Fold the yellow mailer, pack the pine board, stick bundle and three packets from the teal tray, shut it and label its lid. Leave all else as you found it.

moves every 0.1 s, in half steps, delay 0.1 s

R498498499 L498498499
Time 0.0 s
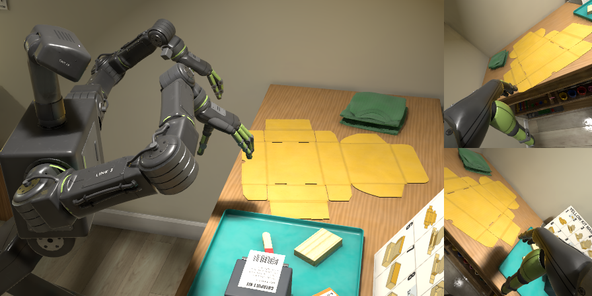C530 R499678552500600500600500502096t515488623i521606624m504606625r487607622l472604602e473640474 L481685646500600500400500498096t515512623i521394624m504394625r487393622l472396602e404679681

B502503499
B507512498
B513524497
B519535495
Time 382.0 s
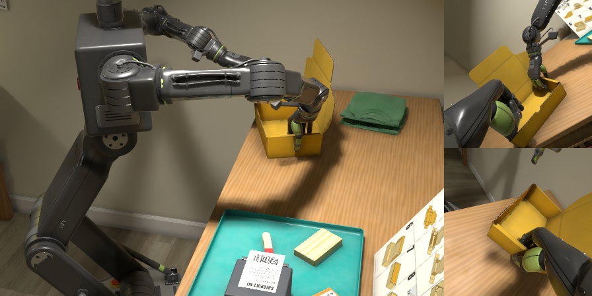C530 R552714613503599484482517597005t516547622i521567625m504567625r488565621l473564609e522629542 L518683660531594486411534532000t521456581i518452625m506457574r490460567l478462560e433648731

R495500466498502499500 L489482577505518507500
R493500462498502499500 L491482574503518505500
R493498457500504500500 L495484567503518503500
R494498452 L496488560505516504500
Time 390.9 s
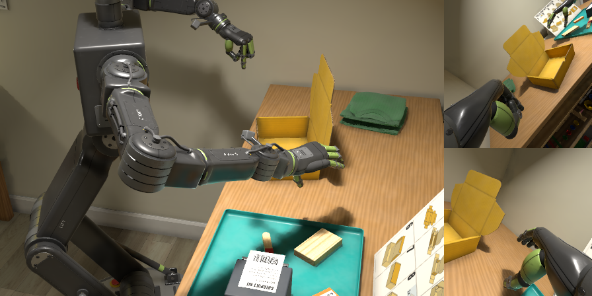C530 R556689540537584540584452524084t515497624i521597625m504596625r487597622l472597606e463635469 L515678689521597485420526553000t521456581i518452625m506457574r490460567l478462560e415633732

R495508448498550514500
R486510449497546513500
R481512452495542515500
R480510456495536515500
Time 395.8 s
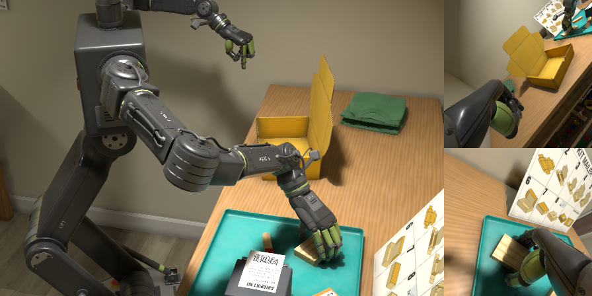C530 R553718510500600500571500430071t515504625i521590625m504590625r488591622l473591608e484642478 L515678689522597485420526554000t521456581i518452625m506457574r490460567l478462560e415633732

Rt500511500i500488500m500488500r500488500l500489501 L497498500
Rt500502500i500499500m500499500r500494500l499498499
Rt500508500i500498500m500501500r500499500l499499498
Rt501517498i500494499m500499499r500499500
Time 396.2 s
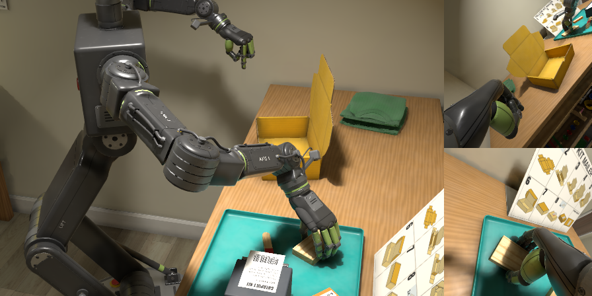C530 R553718510500600500571500430058t515509625i521582626m504583625r487582622l473582610e484642478 L515678689522597485420526554000t521456581i518452625m506457574r490460567l478462560e415633732

Rt501521497i500491499m500496499r500497500
Rt501518497i499490499
Rt500520497i499486499m500492499l500496500
hold
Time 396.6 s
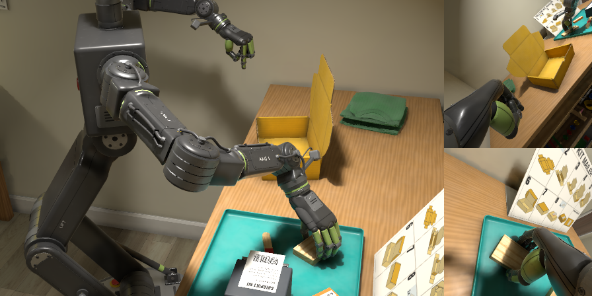C530 R553718510500600500571500430055t516513624i521583625m504583625r487582622l472581609e484642478 L515678689522597485420526554000t521456581i518452625m506457574r490460567l478462560e415633732

Rr501496499
R500494500
R500478500
R500462500
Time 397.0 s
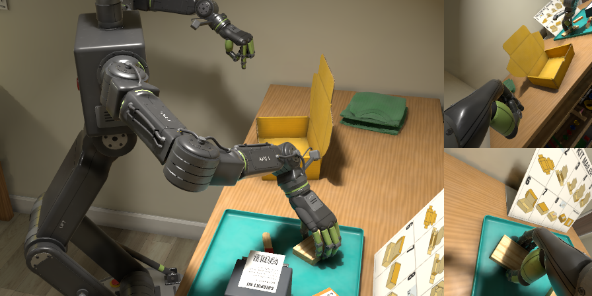C530 R554718510500600500571500430055t516512624i521582625m504582625r488582621l473578609e483641478 L515678689522597485420526554000t521456581i518452625m506457574r490460567l478462560e415633732

R497458500500498500500
R497460503500494500500
R498460509500490500500
R494462516500484500500
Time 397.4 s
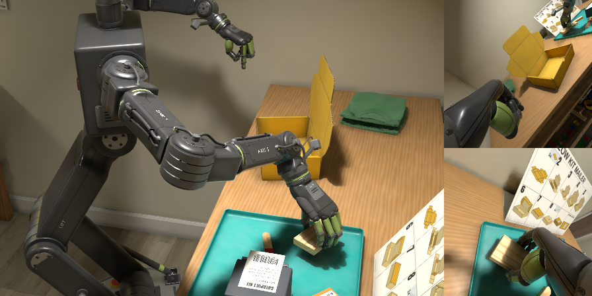C530 R554709511500600500573500432055t516512624i521582625m504582625r488582621l473578609e481639476 L515678689522597485420526554000t521456581i518452625m506457574r490460567l478462560e415633732

R494462529500480500500
R490460542500480500500t499521497i500488499
R487462555500478500500
R487466568500474500500
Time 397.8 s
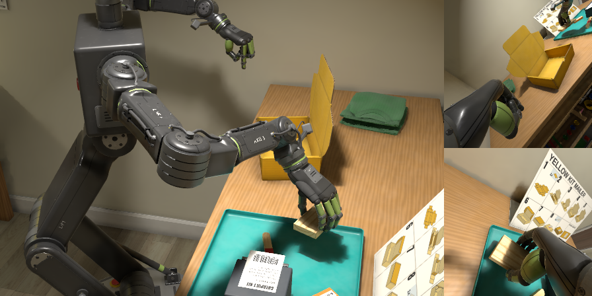C530 R552700520500600500584500445055t516512624i521582625m504582625r488582621l473578609e481637476 L515678689522597485420526554000t521456581i518452625m506457574r490460567l478462560e415633732

R483472578500472500500e524492512
R482476582500472500500
R481484584500472500500
R478490587500474500500
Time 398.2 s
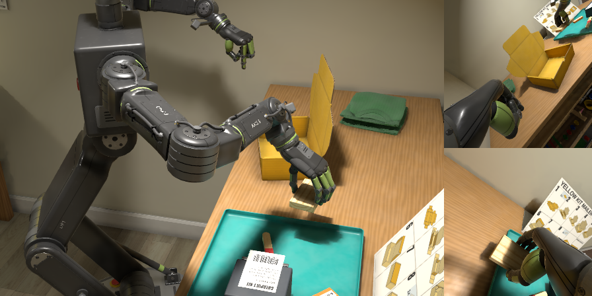C530 R549695536500600499593500462055t515512624i521582625m504582625r488582621l473578609e487637480 L515678689522597485420526554000t521456581i518452625m506457574r490460567l478462560e415633732

R474494591502474501500
R473496598502472501500
R473498601500474500500e556502551
R476498601501474498500e555500558
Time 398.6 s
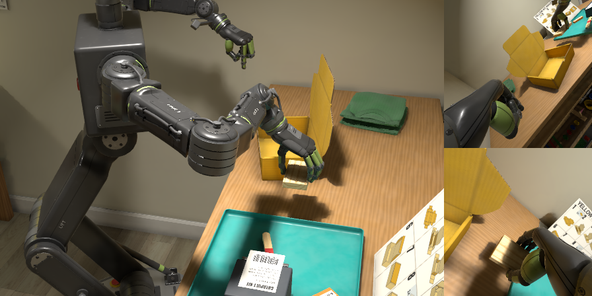C530 R543694560500600500599500484055t515512624i521582625m504582625r488582621l473578609e499638490 L515678689522597485420526554000t521456581i518452625m506457574r490460567l478462560e415633732

R485498598501478498500e554504565
R493500594502484501500e554508573
R497502592502490501500e551510578
R498498594501494498500e549506587
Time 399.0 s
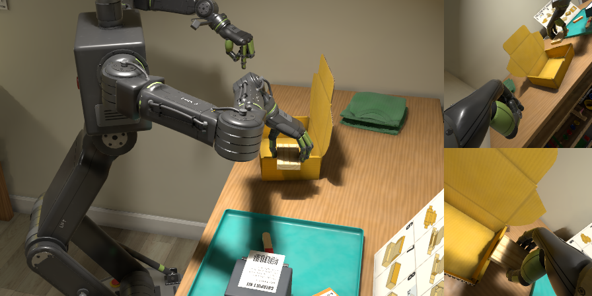C530 R541695579500600500600500497055t515512624i521582626m504582625r488582621l473578609e511639505 L515678689521597485420526554000t521456581i518452625m506457574r490460567l478462560e415633732

R499498584
R500498571500498500500
R500498555
R500500543501496498500
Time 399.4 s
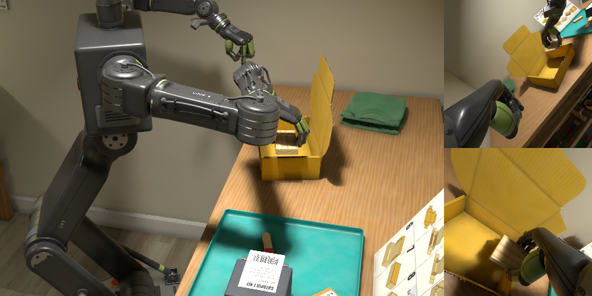C530 R542695597500600500600500499054t515512624i521582626m504582625r488582621l473578609e518641521 L515678689522597485420526554000t521456581i518452625m506457574r490460567l478462560e415633732

R501504530
R500510521
R498524514
R498534509
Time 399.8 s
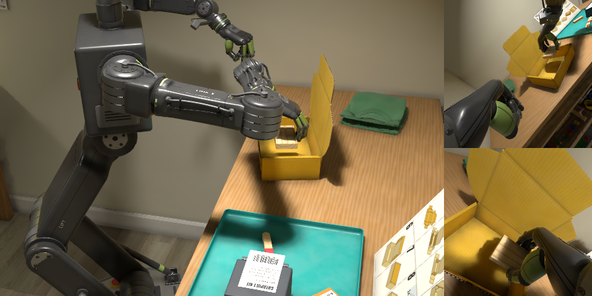C530 R542697604501600500600499501054t515512624i521582626m504582625r488582621l473578609e519643527 L515678689522597485420526554000t521456581i518452625m506457574r490460567l478462560e415633732

R499524504t498520497i500488499r499497500
hold
hold
hold
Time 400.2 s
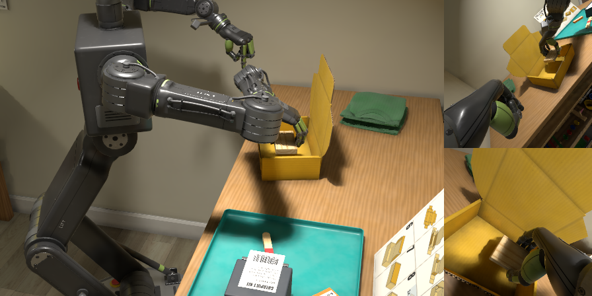C530 R542702605501600500600499501055t514512624i521581626m504582625r487582622l473578609e519645528 L515678689522597485420526554000t521456581i518452625m506457574r490460567l478462560e415633732

hold
hold
R498496496
Rt501521497m500494499e502492501
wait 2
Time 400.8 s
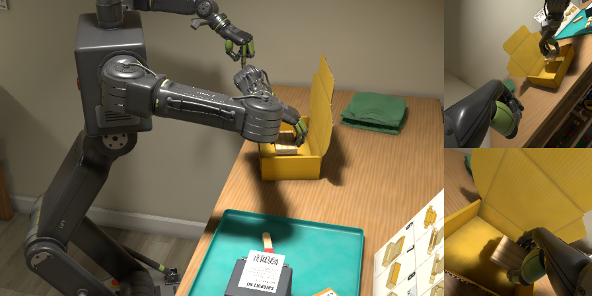C530 R542701605501600500600499501055t514512624i521581626m504582625r487582622l473578609e519644528 L515678689522597485420526554000t521456581i518452625m506457574r490460567l478462560e415634732

hold
R498510499
R498524499
R498538499
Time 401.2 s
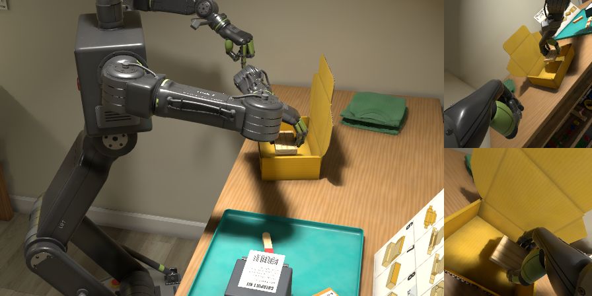C530 R542703605501600500600499501055t514512624i521581626m504582625r487582622l473578609e519646528 L515678689522597485420526554000t521456581i518452625m506457574r490460567l478462560e415634732

R497546500
R496552499
R497550497500500500500e495522506
R497540497
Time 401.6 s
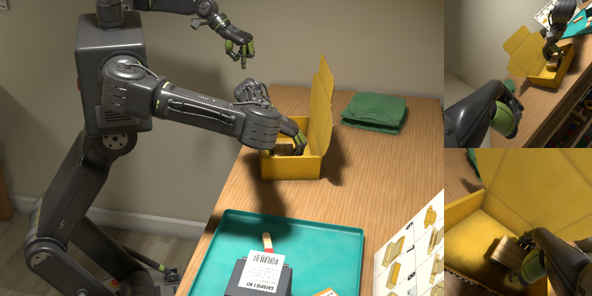C530 R542715605500600500600500501055t514512624i521581626m504582625r487582622l473578609e518652529 L515678689522597485420526554000t521456581i518452625m506457574r490460567l478462560e415633732

R497530500t501516498i500491499m500496500
R497516500t500505500i500497500m500498500r500499500
Rt500499500i500501500m500501500r500501500l500501500
Rt500497500i500503500m500503500r500504500l500504500
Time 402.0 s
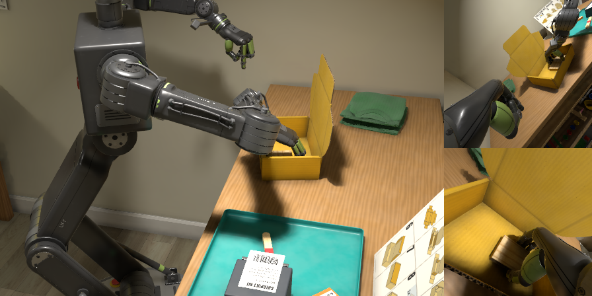C530 R542719605501600500600499501056t514511624i521582625m504582625r487582622l473578609e517654530 L515678689522597485420526554000t521456581i518452625m506457574r490460567l478462560e415633732

Rt500496500i500505500m500505500r500506500l500506500
Rt501492500i500508500m500509500r500507500l500511500
Rt502492500i500509500m500509500r501505500
Rt502492500i500507500m501508500r501502500l501504500
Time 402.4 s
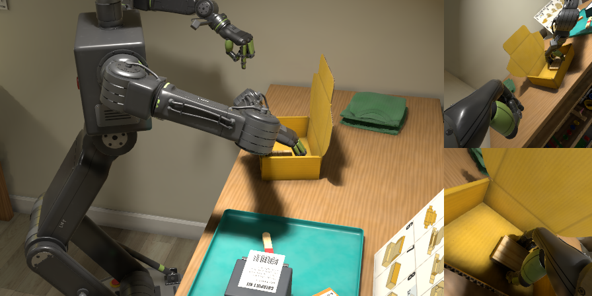C530 R542719606501600500600499501067t514507624i521588626m504589625r487589622l472588609e517654530 L515678689522597485420526554000t521456581i518452625m506457574r490460567l478462560e415633732

Ri500501500l500502499
Ri500498500
Rt500502500i501500500m500500501
Rt500511500i500497500m500497500
